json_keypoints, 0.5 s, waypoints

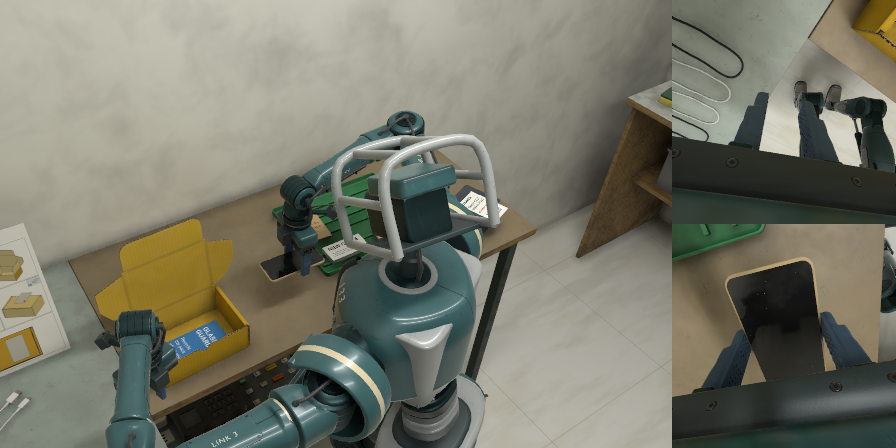R 375 -202 110, 0 -1 -100, -88 48 -1, 70. L 393 287 133, 0 0 -100, -13 -99 0, 32. Base. Camera -241 811 1274, 34 -67 -66, -87 -49 5
{"right": {"points": [374.9, -200.6, 229.9, 414.5, -223.4, 110.3, 335.9, -180.5, 109.6]}, "left": {"points": [393.2, 286.7, 253.3, 390.0, 261.3, 133.2, 396.5, 312.9, 133.4]}, "base": [0.0, 0.0, 0.000]}

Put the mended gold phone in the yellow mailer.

{"right": {"points": [442.8, -23.2, 220.7, 478.7, -40.2, 100.7, 406.7, -6.8, 100.7]}, "left": {"points": [393.3, 287.0, 253.0, 390.1, 261.6, 132.9, 396.6, 313.2, 133.1]}, "base": [0.1, 0.3, 0.000]}
